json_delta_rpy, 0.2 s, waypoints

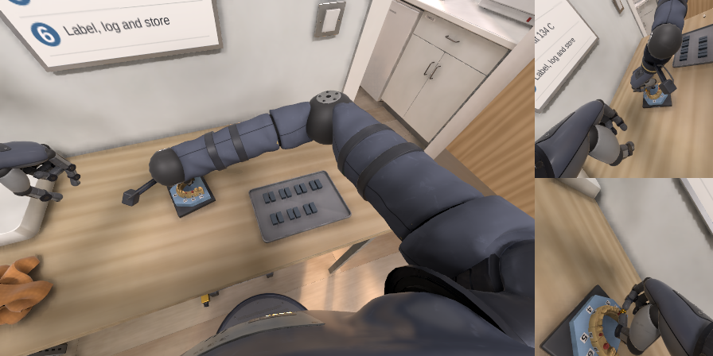R 530 116 52, 16 -18 -97, 91 40 7, 1, tips 18 34 106, 19 56 107, 6 45 64, -10 42 57, -22 41 52. L 441 311 202, 0 0 -100, -77 64 0, 11, tips 15 -29 124, 15 -66 126, 6 -43 74, -10 -40 66, -21 -39 59. Base. Camera 121 -18 552, 56 -15 -81, -26 -97 0

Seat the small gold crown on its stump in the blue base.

{"right": {"position": {"x": 1.4, "y": -1.5, "z": -0.4}, "rotation": {"roll": -0.3, "pitch": -0.1, "yaw": 0.1}, "thumb": {"thumb_x": 0.1, "thumb_y": 2.7, "thumb_z": -1.8}, "index": {"index_x": 0.3, "index_y": -3.7, "index_z": -2.0}, "middle": {"middle_x": 0.2, "middle_y": -1.0, "middle_z": 1.3}, "ring": {"ring_x": -0.4, "ring_y": -0.4, "ring_z": 0.5}, "little": {"little_x": 0.9, "little_y": -0.9, "little_z": 0.8}}, "left": {"position": {"x": -0.4, "y": -0.9, "z": 0.8}, "grip": 0.10, "thumb": {"thumb_x": -0.2, "thumb_y": 0.1, "thumb_z": 0.0}, "index": {"index_x": -0.2, "index_y": 0.3, "index_z": -0.1}, "middle": {"middle_x": -0.1, "middle_y": -0.6, "middle_z": 0.2}, "ring": {"ring_x": -0.1, "ring_y": 0.2, "ring_z": -0.2}, "little": {"little_x": 0.2, "little_y": 0.0, "little_z": -0.5}}, "base": {"forward": 0.8, "left": 0.0, "turn_left": 0.0}}
